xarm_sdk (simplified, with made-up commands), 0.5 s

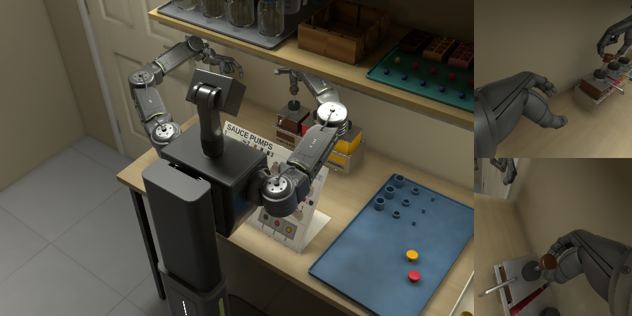R 623 107 266, 1 2 -100, 81 58 2, 28, tips 12 17 105, 19 57 105, 5 57 106, -8 36 46, -18 36 42. L 580 359 243, -16 -62 -76, -97 26 0, 49, tips 13 -8 104, 20 -70 106, 5 -70 106, -8 -34 55, -18 -33 50. Base. Camera -767 -805 1391, 56 50 -66, 62 -78 -6
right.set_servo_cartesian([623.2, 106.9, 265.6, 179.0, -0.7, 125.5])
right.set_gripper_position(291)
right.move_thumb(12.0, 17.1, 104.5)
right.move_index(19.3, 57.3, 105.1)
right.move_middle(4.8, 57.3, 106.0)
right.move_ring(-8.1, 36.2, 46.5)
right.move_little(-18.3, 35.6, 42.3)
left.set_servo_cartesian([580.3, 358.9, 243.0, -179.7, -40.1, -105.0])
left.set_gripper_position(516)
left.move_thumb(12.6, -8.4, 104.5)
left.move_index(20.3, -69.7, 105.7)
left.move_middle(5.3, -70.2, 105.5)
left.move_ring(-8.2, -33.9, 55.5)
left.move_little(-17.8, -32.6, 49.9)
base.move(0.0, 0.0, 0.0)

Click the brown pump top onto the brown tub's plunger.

right.set_servo_cartesian([622.0, 106.9, 260.1, 179.0, -0.7, 125.5])
right.set_gripper_position(132)
right.move_thumb(13.0, 35.3, 99.7)
right.move_index(18.1, 47.6, 102.3)
right.move_middle(4.8, 49.1, 103.5)
right.move_ring(-8.2, 35.4, 46.9)
right.move_little(-18.0, 35.6, 42.3)
left.set_servo_cartesian([580.2, 358.9, 243.0, -179.7, -40.0, -105.0])
left.set_gripper_position(515)
left.move_thumb(12.9, -7.7, 104.5)
left.move_index(20.3, -69.5, 105.7)
left.move_middle(5.2, -70.3, 105.5)
left.move_little(-17.5, -32.5, 49.8)
base.move(-0.1, 0.0, 0.0)
